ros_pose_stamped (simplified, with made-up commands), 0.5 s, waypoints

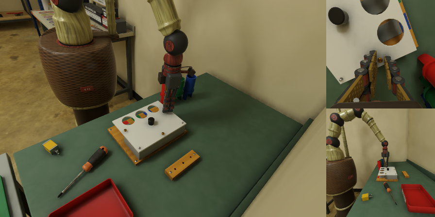R 507 304 86, 0 0 -100, -99 12 0, 15. Base. Camera 1033 9 581, -68 36 -64, 40 91 9
pose: {position: {x: 0.5065, y: 0.3036, z: 0.0857}, orientation: {x: 0.664, y: -0.748, z: 0.000, w: 0.003}}
gripper: {position: 0.0146}
base: {forward: 0.0000, left: 0.0000, turn_left: 0.000}

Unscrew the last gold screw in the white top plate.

pose: {position: {x: 0.5063, y: 0.3042, z: 0.0825}, orientation: {x: 0.394, y: -0.919, z: 0.003, w: 0.002}}
gripper: {position: 0.0077}
base: {forward: 0.0006, left: -0.0003, turn_left: 0.000}
